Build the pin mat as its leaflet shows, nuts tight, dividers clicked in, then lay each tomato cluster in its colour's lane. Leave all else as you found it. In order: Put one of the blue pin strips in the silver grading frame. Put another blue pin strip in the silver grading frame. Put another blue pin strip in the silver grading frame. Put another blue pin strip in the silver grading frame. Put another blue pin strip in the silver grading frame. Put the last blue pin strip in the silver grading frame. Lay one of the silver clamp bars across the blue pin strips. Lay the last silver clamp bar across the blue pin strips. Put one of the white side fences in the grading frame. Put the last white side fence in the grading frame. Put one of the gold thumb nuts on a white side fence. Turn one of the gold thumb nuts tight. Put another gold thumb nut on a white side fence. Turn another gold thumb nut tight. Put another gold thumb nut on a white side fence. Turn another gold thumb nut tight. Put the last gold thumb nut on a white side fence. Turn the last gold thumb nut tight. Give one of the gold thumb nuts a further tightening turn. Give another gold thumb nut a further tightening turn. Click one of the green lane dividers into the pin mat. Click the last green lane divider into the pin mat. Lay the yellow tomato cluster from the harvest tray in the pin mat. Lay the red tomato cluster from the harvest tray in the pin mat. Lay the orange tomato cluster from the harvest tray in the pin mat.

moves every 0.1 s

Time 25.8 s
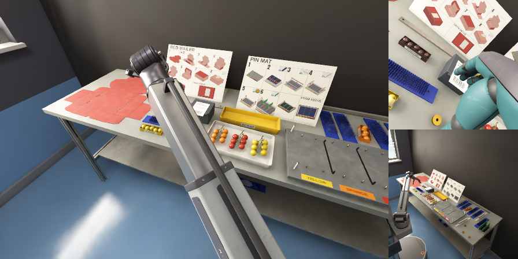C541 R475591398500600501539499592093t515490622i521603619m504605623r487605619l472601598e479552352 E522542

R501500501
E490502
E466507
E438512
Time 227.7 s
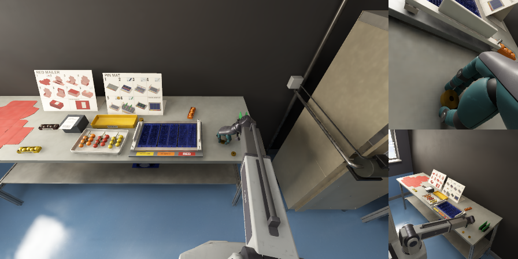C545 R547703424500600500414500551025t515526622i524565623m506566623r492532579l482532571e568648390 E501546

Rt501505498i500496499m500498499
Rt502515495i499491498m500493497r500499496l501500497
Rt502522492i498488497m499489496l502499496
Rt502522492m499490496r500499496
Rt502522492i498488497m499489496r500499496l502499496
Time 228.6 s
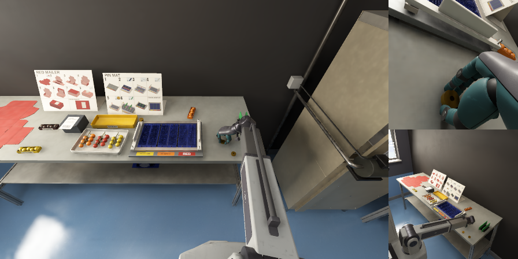C545 R547703424500600500414500551020t515528621i524563623m506564622r492530571l484530562e568649390 E501546

Rl501500503
Rl501500504
Ri498490497l501500504
hold
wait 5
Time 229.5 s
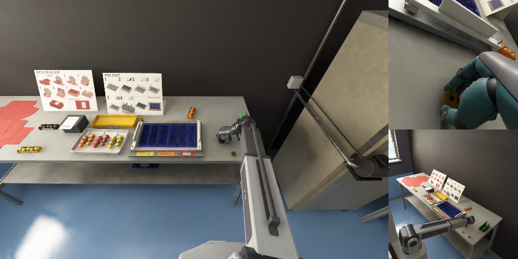C545 R547703424500600500414500551020t515528621i524563623m506565622r492529572l483528565e568649390 E501546

R500489501
R500477501
R501469500
R501466500
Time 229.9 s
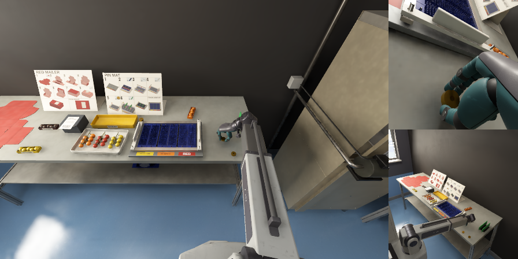C545 R547695424500600500414500551020t515528621i524563623m506565622r492529572l483528565e568641389 E501546

R498465500
R493467500
R480474498500498500500
R466483497500496500500
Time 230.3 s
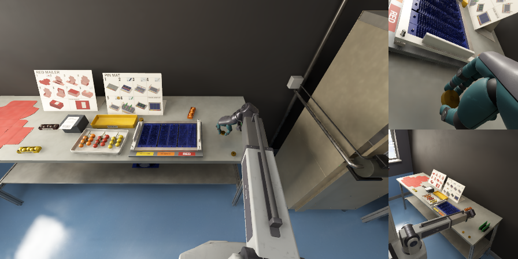C545 R542681424500600500413500550020t515528621i524563623m506565622r492529572l483528565e564630389 E501546

R455491496500495501500
R449498495500494501500
R448500494500494500500
R448500494500494500500
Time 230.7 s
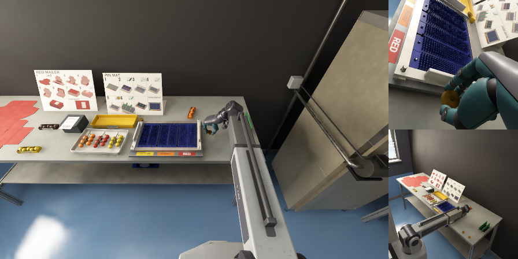C545 R521679422501600500409500542020t515528621i524563623m506565622r492529572l483528565e547628388 E501546

R448500494500494501500
R448500495500494501500
R448500495500494501500
R448500495500494501500
